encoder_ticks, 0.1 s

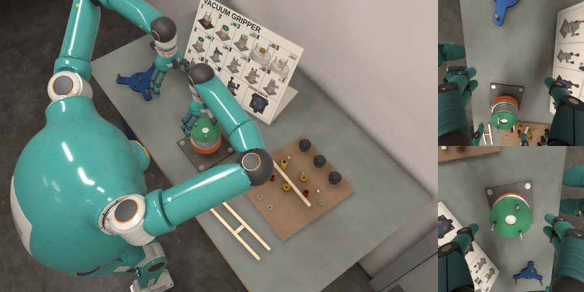R joints 123 44 -73 108 -73 92 92, 397 2 153, 1 0 -100, -100 1 -1, 112, tips 0 -65 145, 12 64 147, -12 64 146. L joints 124 81 -78 126 -65 91 82, 379 194 172, 0 0 -100, 98 17 0, 116, tips 0 67 145, 12 -66 147, -12 -66 146. Torso joints 422. Base. Camera 63 -672 1284, 25 44 -86, 87 -50 0
3452,2546,1217,3272,1223,3091,3096,112,0,-65,145,12,64,147,-12,64,146,3463,2970,1163,3481,1306,3081,2986,116,0,67,145,12,-66,147,-12,-66,146,422,0,0,2048

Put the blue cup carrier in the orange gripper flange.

3446,2606,1246,3290,1249,3124,3065,112,0,-65,145,12,64,147,-12,64,146,3455,2967,1156,3481,1301,3073,2985,116,0,67,145,12,-66,147,-12,-66,147,425,0,0,2048
